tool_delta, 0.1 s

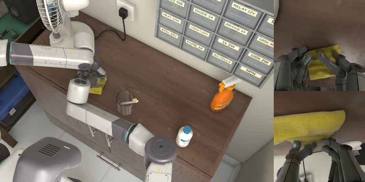R -197 1126 691, 4 69 72, -98 -10 15, 11, tips 0 -14 146, 12 14 147, -12 13 147. L -184 1131 694, 3 100 5, 90 0 -43, 67, tips 0 42 146, 12 -41 147, -12 -42 147. Camera 1950, 1 88 48, 100 -1 0

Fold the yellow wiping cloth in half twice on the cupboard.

R500501501500500500501t500500500i500499500m500500500 L499499503500500500501t500500500i500500500m500501500
